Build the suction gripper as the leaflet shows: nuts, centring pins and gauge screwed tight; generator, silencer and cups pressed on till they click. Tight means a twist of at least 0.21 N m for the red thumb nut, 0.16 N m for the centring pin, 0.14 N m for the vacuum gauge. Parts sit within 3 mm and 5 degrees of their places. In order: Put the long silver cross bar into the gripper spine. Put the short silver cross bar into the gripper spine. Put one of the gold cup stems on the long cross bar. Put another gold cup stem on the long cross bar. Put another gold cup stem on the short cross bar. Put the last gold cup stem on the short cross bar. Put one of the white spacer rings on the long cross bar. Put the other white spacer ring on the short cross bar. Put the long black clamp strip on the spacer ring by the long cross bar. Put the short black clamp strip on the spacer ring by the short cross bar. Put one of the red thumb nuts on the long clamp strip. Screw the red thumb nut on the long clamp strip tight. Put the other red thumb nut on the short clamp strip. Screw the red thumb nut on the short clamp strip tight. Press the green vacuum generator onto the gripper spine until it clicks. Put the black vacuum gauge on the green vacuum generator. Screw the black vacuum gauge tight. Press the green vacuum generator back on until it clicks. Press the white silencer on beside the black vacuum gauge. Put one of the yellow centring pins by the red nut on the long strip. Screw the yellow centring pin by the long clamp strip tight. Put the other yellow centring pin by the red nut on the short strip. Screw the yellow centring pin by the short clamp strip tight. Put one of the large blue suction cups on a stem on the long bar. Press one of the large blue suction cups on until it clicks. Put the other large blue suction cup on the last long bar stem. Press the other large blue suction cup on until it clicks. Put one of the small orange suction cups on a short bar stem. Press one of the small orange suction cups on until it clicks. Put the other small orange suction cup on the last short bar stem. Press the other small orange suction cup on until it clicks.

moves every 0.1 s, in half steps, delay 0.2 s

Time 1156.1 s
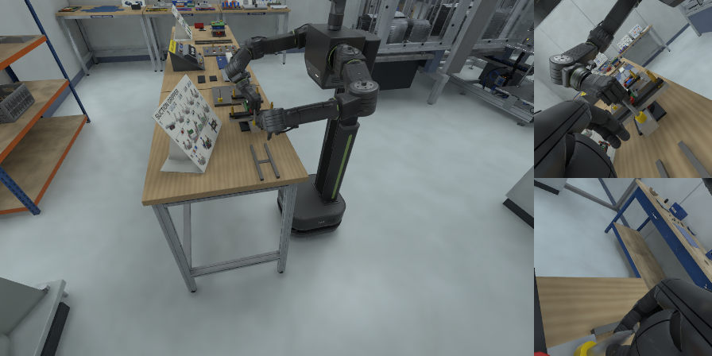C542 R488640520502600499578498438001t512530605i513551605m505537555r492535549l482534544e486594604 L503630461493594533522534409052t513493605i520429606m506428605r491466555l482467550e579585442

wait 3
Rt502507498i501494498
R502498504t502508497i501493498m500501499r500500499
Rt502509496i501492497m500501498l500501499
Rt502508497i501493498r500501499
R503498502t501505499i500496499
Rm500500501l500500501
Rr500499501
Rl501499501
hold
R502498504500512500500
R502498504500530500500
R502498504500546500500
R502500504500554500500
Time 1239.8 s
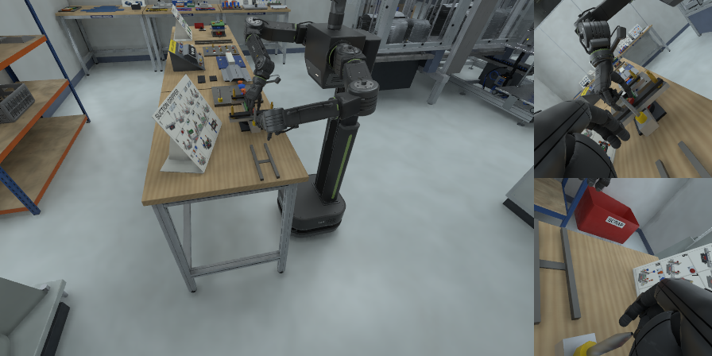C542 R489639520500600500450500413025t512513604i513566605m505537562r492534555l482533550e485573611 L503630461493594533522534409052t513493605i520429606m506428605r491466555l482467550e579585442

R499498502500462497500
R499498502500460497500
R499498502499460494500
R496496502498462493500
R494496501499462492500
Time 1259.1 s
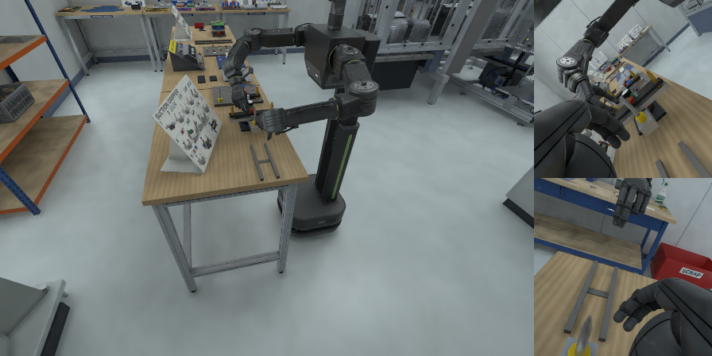C542 R479634521534594498494500400039t513513605i520565606m505565606r491534555l482533550e484581617 L503631461493594533522534409052t513493605i520429606m506428605r491466555l482467550e579586442

R470464583503522530500e511434578
R470478587503522522500e515446576
R468490593504522518500
R467498600505522516500
R464502608505522514500
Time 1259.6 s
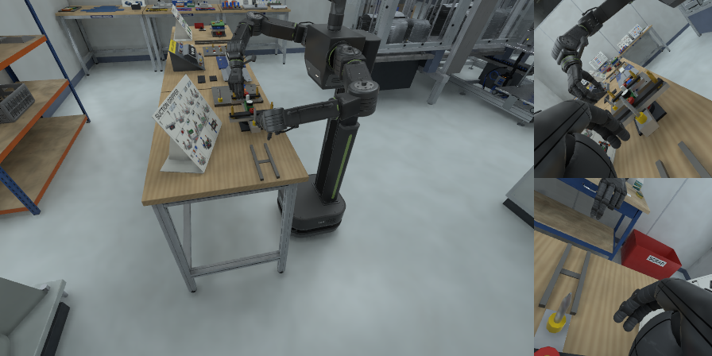C542 R471625536513599497479500402039t513513605i520565606m505565606r491534555l482533550e486568634 L503630461492594533522534409052t513493605i520429606m506428605r491466555l482467550e579585442

R462504614506522512500e528488586
R460502617506524509500e532492584
R460502617504524508500e536496582
R458502613504526505500
R456502609504526505500
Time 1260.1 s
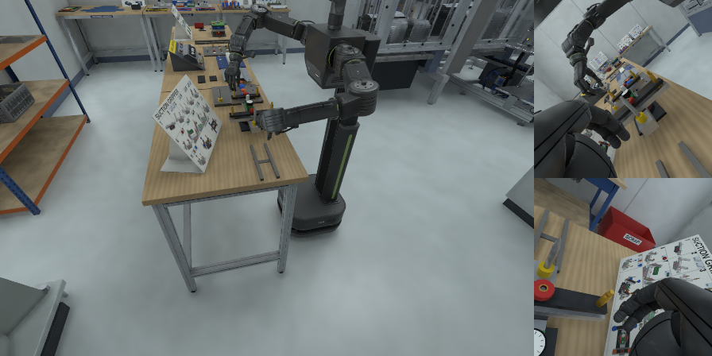C542 R462625560503600499463500407039t513513605i520565606m505565606r491534555l482533550e493565653 L503630461492594533522534409052t513493605i520429606m506428605r491466555l482467550e579585442

R451502608503528502500
R447506608502528501500
R442512607502530501500e532514547
R440520603502530501500e527514538
R442524601502530501500e523514532
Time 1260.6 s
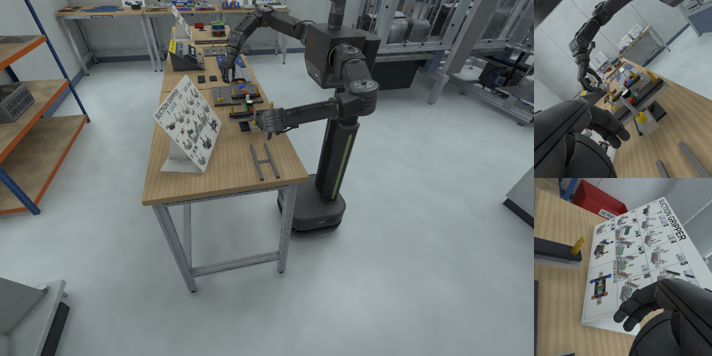C542 R452626583500600500445500417039t513513605i520565606m505565606r491534555l482533550e501568667 L503630461492594533522534409052t513493605i520429606m506428605r491466555l482467550e579585442

R444528598500530500500e520518527
R448534593500530500500
R454542585500528500500
R459550572502526501500
R467558558502522501500
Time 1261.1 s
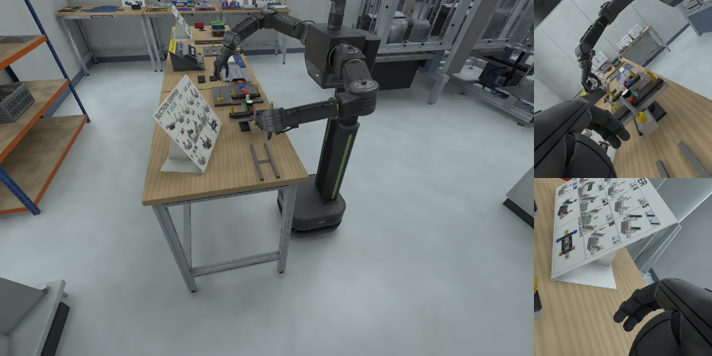C542 R439632604501600499428500431039t513513605i520565606m505565606r491534555l482533550e506572674 L503630461493594533522534409052t513493605i520429606m506428605r491466555l482467550e579585442

R474556541502516501500
R481548528502512501500
R491530516
R497514508
hold
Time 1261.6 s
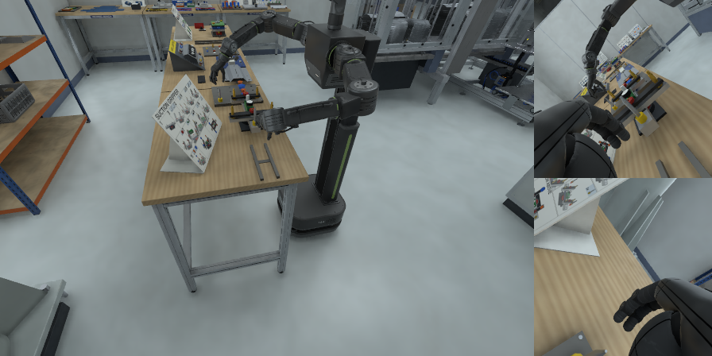C542 R432644614501600500419501442039t513513605i520565606m505565606r491534555l482533550e505576674 L503630461493594533522534409052t513493605i520429606m506428605r491466555l482467550e579585442

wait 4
R503500500
hold
hold
hold
Ri499501500
Rt499496501i498506501m499493496
